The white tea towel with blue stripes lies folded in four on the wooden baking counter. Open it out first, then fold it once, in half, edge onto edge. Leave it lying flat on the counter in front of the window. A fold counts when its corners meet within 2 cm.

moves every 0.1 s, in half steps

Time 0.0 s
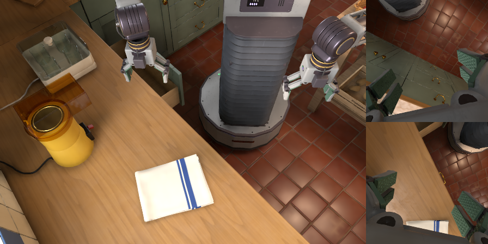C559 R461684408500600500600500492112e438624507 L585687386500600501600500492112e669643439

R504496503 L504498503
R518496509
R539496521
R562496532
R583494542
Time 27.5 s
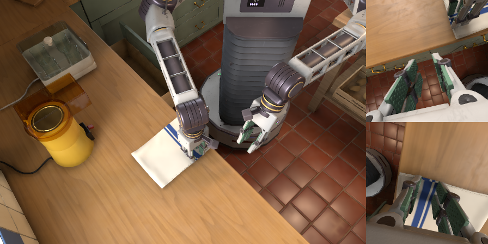C559 R497721356500600500423501436032e471647453 L540701354472593476435500576032e635648432

hold
R504490505498500501500
R511482504495500498500
R520480504486500489500e480490514
R529486506477500480500e461490525
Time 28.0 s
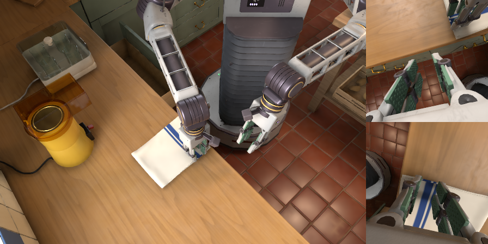C559 R499719356504600495423500436032e468645455 L540701354472593476435500576032e635648432

R532488507474500479500
R531490505478500482500
R521492503488500488500
hold
hold
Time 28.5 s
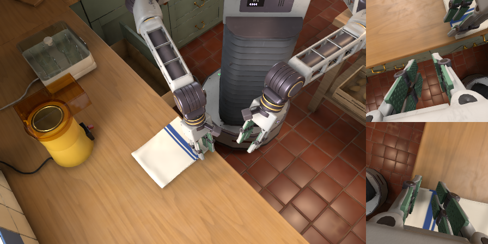C559 R505718357516597480423500436032e460644462 L540701354472593476435500576032e635648432

hold
R493502512
R484506521
R487504515
R498500505
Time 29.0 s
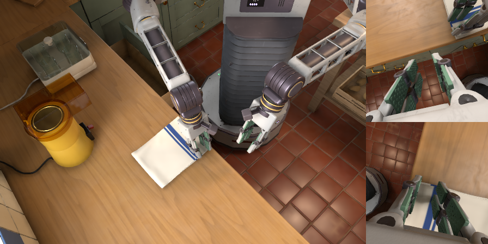C559 R502719360517597480423500436032e457644464 L540701354472593476435500576032e635648432

hold
R506498499
R504498500
R504500500
hold
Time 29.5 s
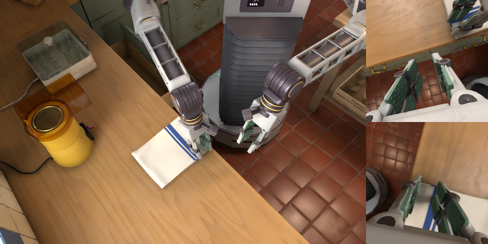C559 R503720359517597481423500436032e458645463 L540701354472593476435500576032e635648432

hold
hold
hold
R503498501498500501490
R504496500
R504496500500500500490
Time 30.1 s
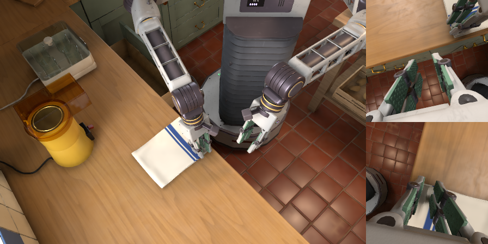C559 R503720359516597480423500436020e458645463 L540701354472593476435500576032e635648432

R502498499500500500490
R502498499500500500482
R503496501
R505496502
hold
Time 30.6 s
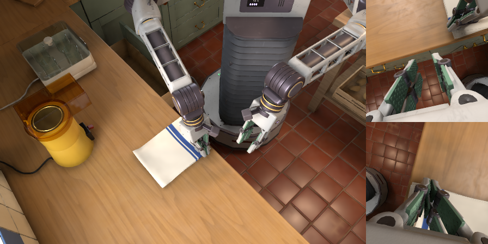C559 R503720358517597481423500436002e458645462 L540701354472593476435500576032e635648432

R503496501
hold
hold
R491474504
R476454505500502500500
R454448511498514496500
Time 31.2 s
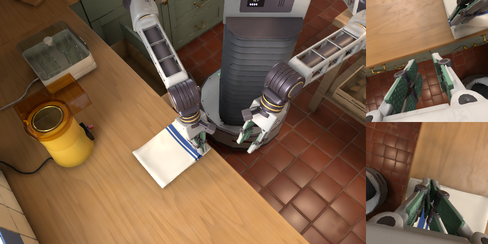C559 R500714358517597480422500437002e457644464 L540701354472593476435500576032e635648432

R433454517497528495500
R418466519499538494500
R414476519500542491500e468494535 L497498504
R414480519498544492500 L476504509499500503500
R415480521498546492500e465510539 L451508517496500506500
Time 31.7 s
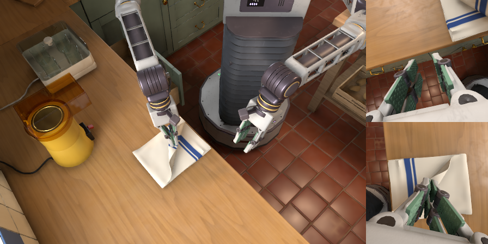C559 R477707363515595472405506470002e446641476 L536702355470592475435500576032e634649432

R417482522498544492500e465522534 L432512524495500507500
R424482521499540494500 L422514527493500508500
R445484515500530496500 L418514528493502508500
R465490510499520498500 L420516527493502508500
R485492505499510498500 L420514527493500508500
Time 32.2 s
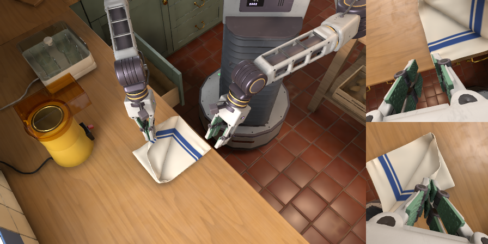C559 R461704367511594468401512499002e439644485 L514707361464589470436500577032e622652433

R499494503500502500500 L424512526493500508500
R503496501 L437510521495502507500
L459506515495500504500
L480502510497500504500
L496498506
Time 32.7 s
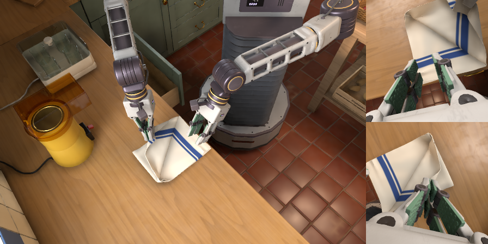C559 R460704367511594468401512499002e439644485 L501710365461586468436500577032e611654436

hold
R504496503
hold
hold
L500506500
L497518499
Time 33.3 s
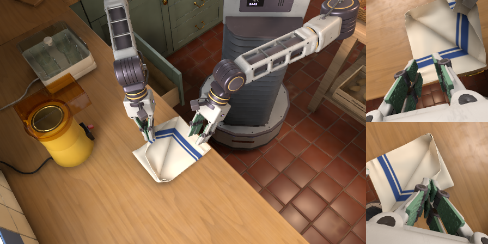C559 R461704367511594468401512499002e439644485 L501710365460586467436500577032e611655436

L496524500
L496522500
L497522499
L497520499
L497518499
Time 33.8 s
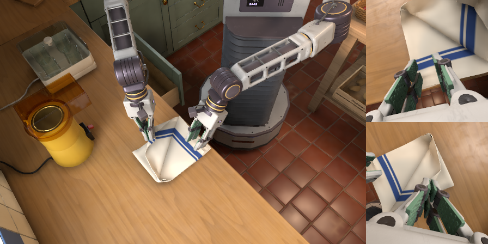C559 R461704367511594468401512499002e439644485 L499717364461586467436500577032e608659436

L496516502
hold
L503500501
hold
L504496503
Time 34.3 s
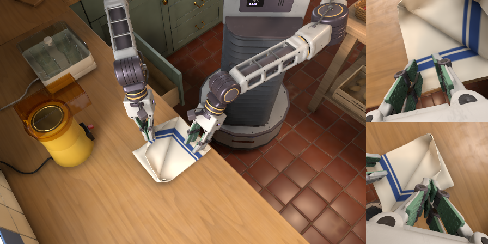C559 R461704367511594468401512499002e439644485 L498720363460586467436500577032e607661436

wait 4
L504494505
hold
L504496503
hold
L504498503
L504502503
